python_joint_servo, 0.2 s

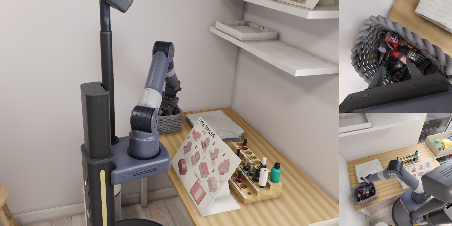R joints -48 52 81 27 32 165, 399 452 117, 2 38 -93, 67 -69 -27, 58. Torso joints 534. Base. Camera -482 -1271 1034, 42 80 -44, 89 -45 4
arm.servo_j([-0.831, 0.914, 1.406, 0.467, 0.565, 2.880])
arm.gripper.move(0.058)
torso.move(0.534)
base.move(0.000, 0.000, 0.000)

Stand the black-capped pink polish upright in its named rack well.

arm.servo_j([-0.840, 0.918, 1.372, 0.367, 0.636, 2.889])
arm.gripper.move(0.055)
